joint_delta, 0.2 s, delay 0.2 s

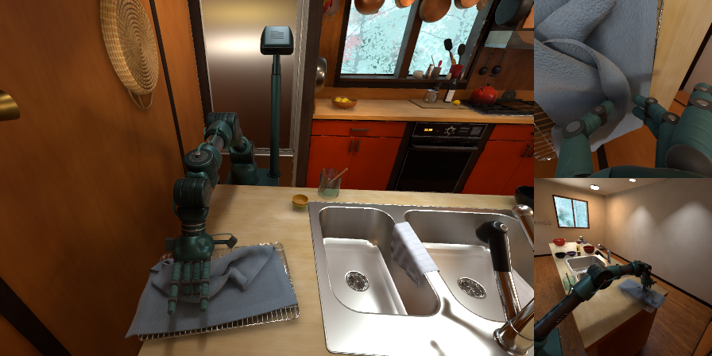R joints 0 48 55 0 54 -11, 840 2 989, 39 0 -92, 90 19 38, 28, tips 0 -24 144, 35 99 132, 12 22 146, -12 23 146, -35 99 132. Camera 1212 213 1552, -85 -5 -52, -7 100 0

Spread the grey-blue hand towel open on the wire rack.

R508495450494555498511t500494500i500504497m500505500r500505500l500501498
